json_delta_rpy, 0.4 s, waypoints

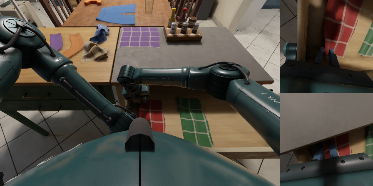R 463 -10 658, 14 -26 -96, -4 -96 26, 18. L 272 -10 658, 13 -26 -96, -3 -97 25, 18. Base. Head 0 52. Camera 104 0 1181, 62 0 -79, 0 -100 0

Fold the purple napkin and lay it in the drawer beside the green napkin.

{"right": {"position": {"x": -0.8, "y": 13.3, "z": 8.0}, "rotation": {"roll": 1.8, "pitch": 0.0, "yaw": 0.0}}, "left": {"position": {"x": -0.1, "y": 12.5, "z": 8.7}, "rotation": {"roll": 1.8, "pitch": 0.0, "yaw": 0.0}}, "head": {"pan": 0.1, "tilt": 0.0}}
